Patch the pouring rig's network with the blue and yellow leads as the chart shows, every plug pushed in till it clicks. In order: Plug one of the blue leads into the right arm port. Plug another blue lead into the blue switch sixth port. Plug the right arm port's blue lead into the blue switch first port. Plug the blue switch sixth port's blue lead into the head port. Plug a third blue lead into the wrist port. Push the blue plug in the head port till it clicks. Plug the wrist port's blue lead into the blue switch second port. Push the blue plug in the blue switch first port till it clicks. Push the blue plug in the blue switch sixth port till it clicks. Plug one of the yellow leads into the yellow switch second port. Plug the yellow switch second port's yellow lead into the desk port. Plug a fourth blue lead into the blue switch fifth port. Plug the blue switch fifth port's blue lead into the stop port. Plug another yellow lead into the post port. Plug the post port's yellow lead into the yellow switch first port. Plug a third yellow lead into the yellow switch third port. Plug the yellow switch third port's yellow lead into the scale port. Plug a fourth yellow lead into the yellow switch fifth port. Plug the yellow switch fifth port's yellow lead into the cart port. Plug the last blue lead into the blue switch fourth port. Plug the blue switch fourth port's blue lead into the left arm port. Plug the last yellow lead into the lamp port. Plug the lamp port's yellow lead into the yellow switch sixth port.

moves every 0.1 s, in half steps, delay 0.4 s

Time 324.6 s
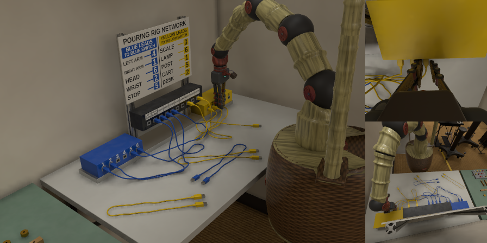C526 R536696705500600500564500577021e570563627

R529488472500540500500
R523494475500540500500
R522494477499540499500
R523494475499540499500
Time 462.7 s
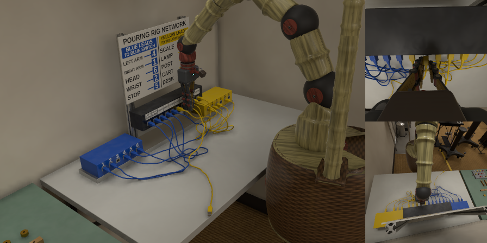C526 R497673654499600500564500577014e555538594

hold
hold
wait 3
R500496497500498500500
R497494497500496500500
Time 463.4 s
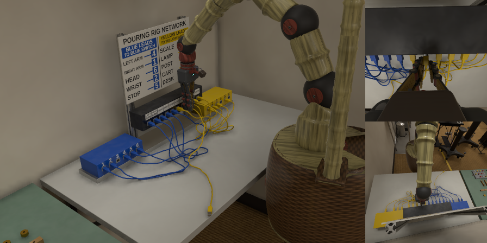C526 R497673653499600500564500577014e555538594

hold
R499494499
R497496500
R496496501
R496496501
R494496503
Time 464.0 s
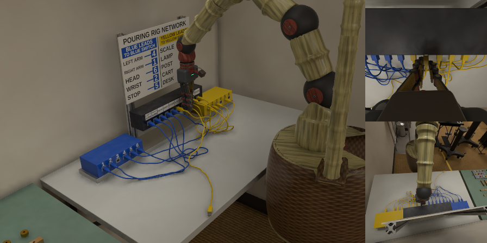C526 R497673653500600500562500578014e554538593

R494496503
R493496504
hold
R496496501
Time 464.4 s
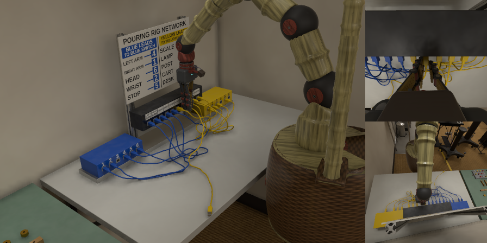C526 R496673654500600500562500578014e554539594

hold
hold
R496496501
R491496503501500501500
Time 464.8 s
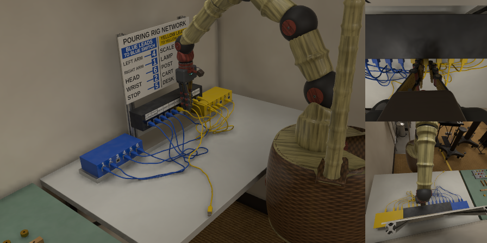C526 R495673655500600500562500578014e553540594

R490496504
R488496508503500503500
R486496511
R484496512504498504500
R486496511
R486496511
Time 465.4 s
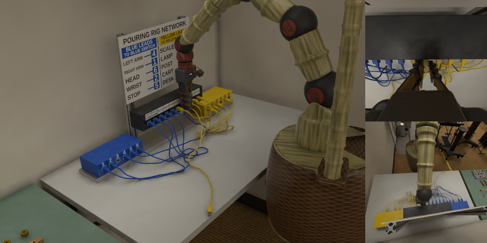C526 R495673655500600500563500578014e553540595

hold
hold
R490496507
R496496501501500504500
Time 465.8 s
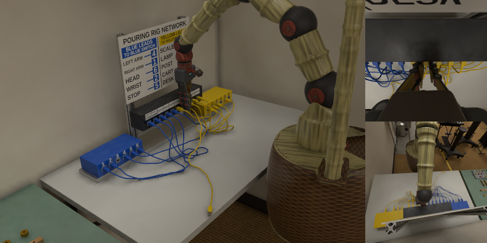C526 R494673656500600500562500578014e552541595

R502494496
R506494492501500501500
hold
R506494492
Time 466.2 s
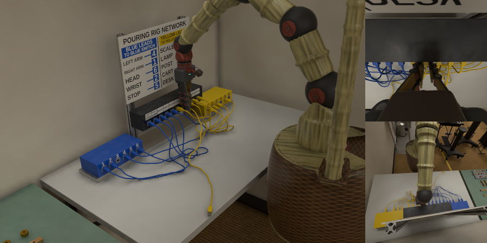C526 R494673656500600500562500578014e552542596

hold
Re490500510
hold
hold
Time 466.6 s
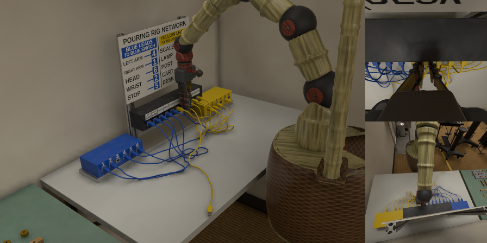C526 R494673656500600500563500578014e553540595

hold
R503496494
R502496496499498499514
R500496497499498499507
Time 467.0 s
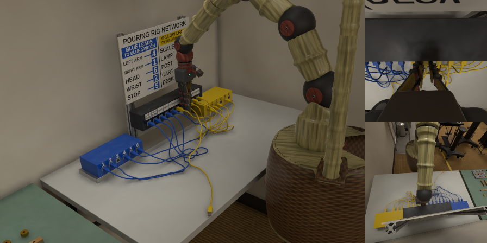C526 R494673656499600501563500578014e553539595

R502496496500500500500
hold
hold
R500496497
hold
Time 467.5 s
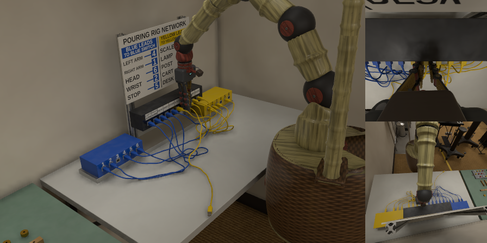C526 R494673656500600500562500578014e553540595

hold
hold
hold
R504476496
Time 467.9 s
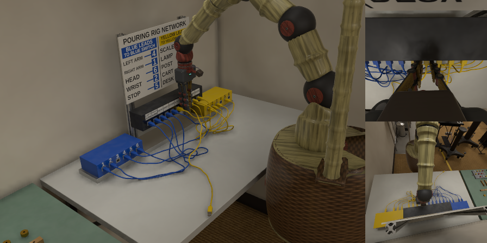C526 R494673655500600500562500578021e553539595

R509456489500498500505
R522452465500486500500
R537466437500474500503
R542480422500466500500
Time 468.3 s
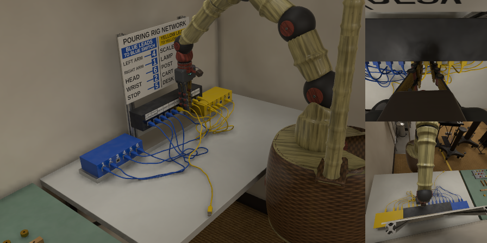C526 R494673655500600500562500578021e553540595

R537486417500462500500
R529496414499460499500
R521500414499458499500
R514504413499460499500
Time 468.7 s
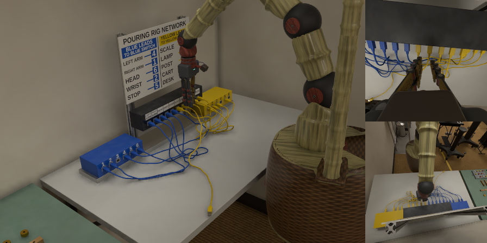C526 R499666647499600501553500585026e558533589

R511506410499460499500
R507508408500460500500
R505510407499460501500
R501514405497460500500
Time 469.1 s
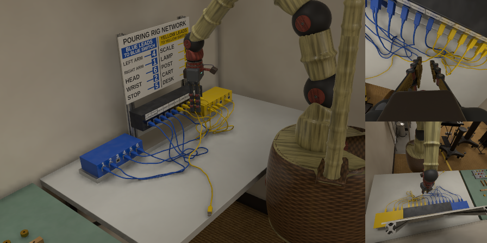C526 R505665630499600501526500596024e563526579

R498516405497460500500
R498518405499460499500
R501518405500460500500
R500516407499462501500
